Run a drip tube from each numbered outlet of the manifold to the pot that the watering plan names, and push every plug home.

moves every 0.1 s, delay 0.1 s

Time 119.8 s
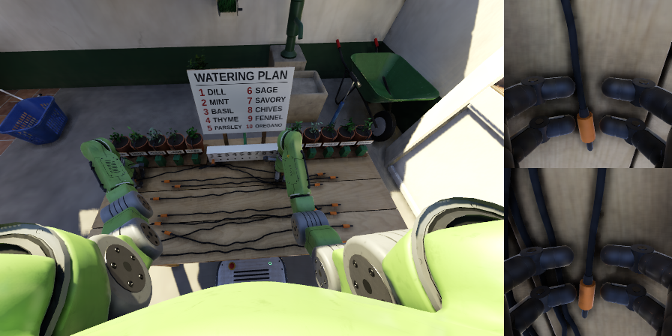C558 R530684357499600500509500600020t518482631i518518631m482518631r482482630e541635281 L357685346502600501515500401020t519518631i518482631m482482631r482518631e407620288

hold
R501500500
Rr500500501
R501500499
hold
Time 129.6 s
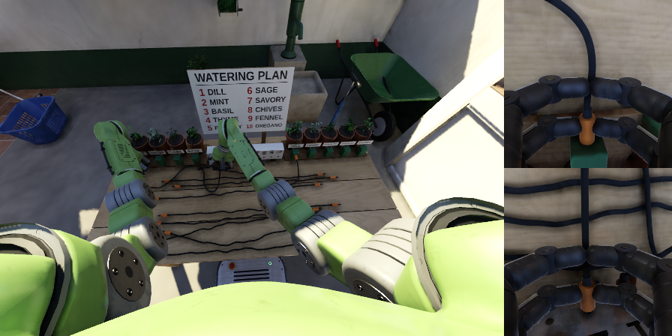C558 R457674360471596495404471495000t518492631i518506631m482510630r482488630e515620298 L360674356487599495401487495000t519508630i518494631m482489629r482511628e412613295

L500498505
Lm500528480
hold
L500498503
L500498500
L500498498
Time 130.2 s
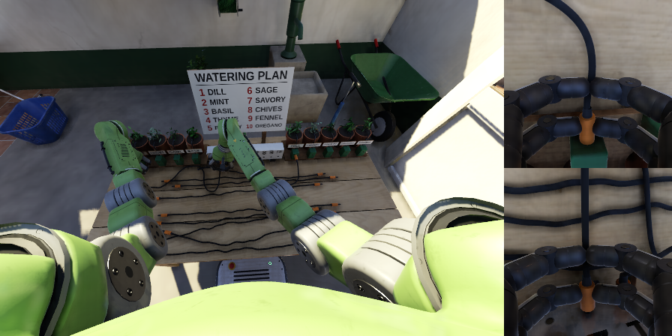C558 R457673361471596495404471495000t518492631i518506631m482510630r482487630e515620299 L360674356487599495401487495000t519508630i518494631m482489629r482511628e412613296

L501498496
hold
hold
R502498501
hold
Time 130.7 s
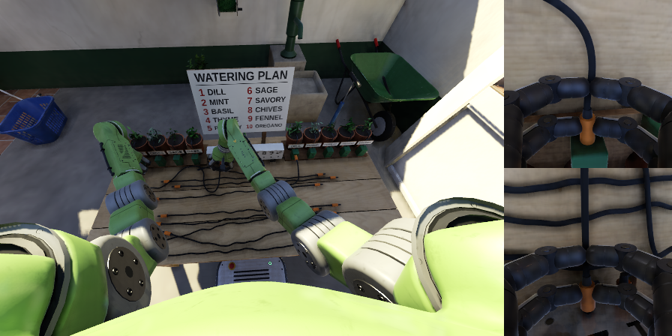C558 R457674360471596495404471495000t518492631i518506631m482510630r482488630e515620297 L360674355487599495401486495000t519508630i518494631m482489629r482511629e412614293

R502499502 L501499497
R502499503 Lm500528479
R502498504
R501498504
R501498505
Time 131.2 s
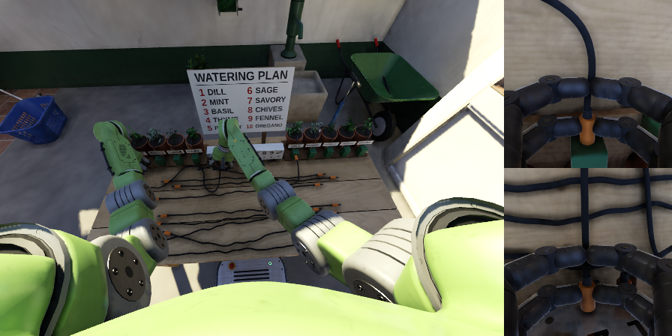C558 R457674360471596495404471495000t518492631i518506631m482510630r482488630e515620298 L360674355487599495401486495000t519508630i518494631m482489629r482511629e412614294

R502498505
R502498506
R502499505
R502498505
R502498505t500521482
